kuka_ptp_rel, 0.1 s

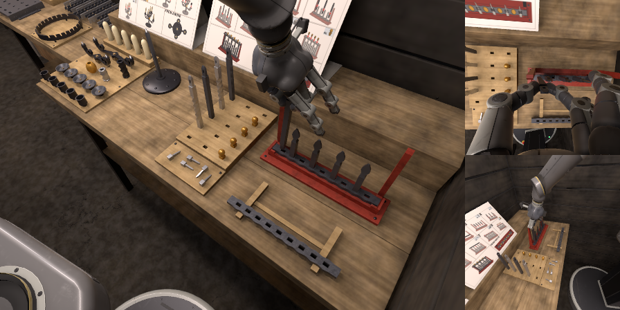R joints -21 36 -44 105 31 40 46, 658 -157 219, 30 -11 -95, -20 -98 5, 7, tips 0 -17 175, 30 95 176, 0 14 177, -30 94 176. Torso joints 835. Base. Camera 170 -303 668, 52 33 -79, 47 -88 -6

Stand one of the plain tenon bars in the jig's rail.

PTP_REL {A1 -0.18, A2 0.11, A3 -0.01, A4 0.31, A5 0.36, A6 -0.66, A7 0.29}
GRIP(0.0)
